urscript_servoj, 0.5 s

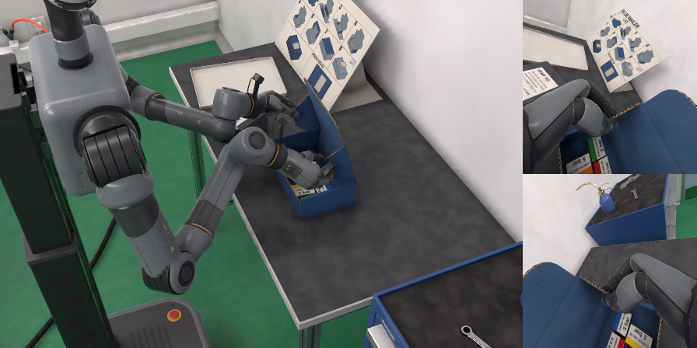R joints 6 18 -43 111 -34 -77 154, 569 -104 162, 81 38 -46, 25 -92 -31, 2, tips 17 34 123, 24 52 125, 6 54 124, -13 51 121. L joints 10 26 -47 113 -29 -81 161, 568 113 164, 81 -36 -45, -24 -92 31, 1, tips 17 -37 123, 24 -53 125, 6 -56 125, -14 -43 56. Torso joints 764. Base. Camera 51 -1138 1271, 22 67 -70, 94 -33 -2
servoj([0.1030, 0.3171, -0.7418, 1.9329, -0.5902, -1.3484, 2.6946]) # right
rq_move(250) # right
set_thumb([0.017, 0.034, 0.123]) # right
set_index([0.024, 0.052, 0.125]) # right
set_middle([0.006, 0.054, 0.124]) # right
set_ring([-0.013, 0.051, 0.121]) # right
servoj([0.1730, 0.4525, -0.8130, 1.9665, -0.5059, -1.4060, 2.8135]) # left
rq_move(252) # left
set_thumb([0.017, -0.037, 0.123]) # left
set_index([0.024, -0.053, 0.125]) # left
set_middle([0.006, -0.056, 0.125]) # left
set_ring([-0.014, -0.043, 0.056]) # left
set_torso([0.764])
set_base([0.000, 0.000, 0.0000])

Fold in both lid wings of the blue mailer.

servoj([0.0292, 0.3075, -0.7376, 1.9132, -0.6713, -1.2257, 2.7411]) # right
rq_move(255) # right
set_thumb([0.020, 0.049, 0.119]) # right
set_index([0.024, 0.044, 0.122]) # right
set_middle([0.006, 0.046, 0.120]) # right
set_ring([-0.013, 0.046, 0.119]) # right
servoj([0.1039, 0.4394, -0.8138, 1.9407, -0.5997, -1.3061, 2.8565]) # left
rq_move(255) # left
set_thumb([0.020, -0.052, 0.118]) # left
set_index([0.023, -0.046, 0.123]) # left
set_middle([0.006, -0.042, 0.118]) # left
set_ring([-0.013, -0.043, 0.056]) # left
set_base([0.000, 0.000, -0.0001])
